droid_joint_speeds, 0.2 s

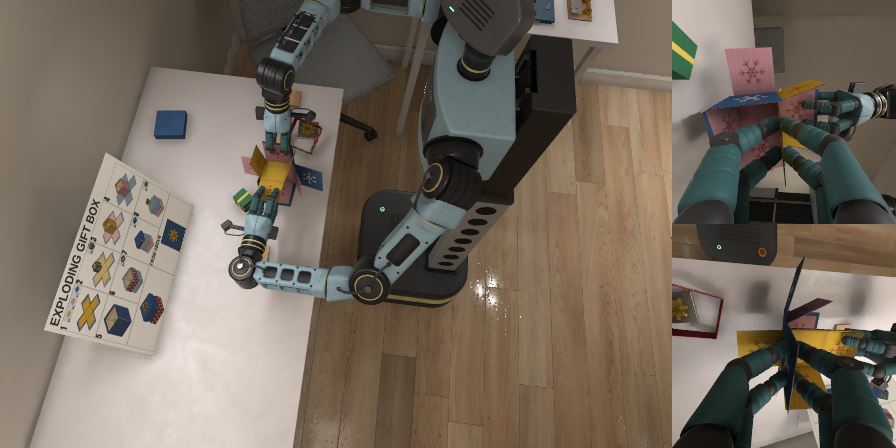R joints 87 13 -89 85 92 -76 -21, 467 67 987, -1 26 -97, -3 97 26, 0, tips 19 1 129, 19 14 130, -19 9 132, -19 -3 129. L joints 29 39 -29 63 -47 90 -100, 481 180 949, -8 -100 -5, 0 -5 100, 0, tips 19 2 129, 19 -10 130, -19 -8 130, -19 4 130. Torso joints 729. Base. Camera 270 706 2118, 2 -37 -93, -99 -12 2

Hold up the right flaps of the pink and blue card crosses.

[0.00, 0.00, 0.00, 0.00, 0.00, 0.00, 0.00, 1.00, 0.000, 0.000, 0.000, 0.000, 0.000, 0.000, 0.000, 0.000, 0.000, 0.000, 0.000, 0.000, -0.11, 0.07, 0.04, 0.16, 0.03, -0.05, 0.02, 1.00, 0.000, 0.000, 0.000, 0.000, 0.000, 0.000, 0.000, 0.000, 0.000, 0.000, 0.000, 0.000, 0.000, 0.000, 0.000, 0.00]
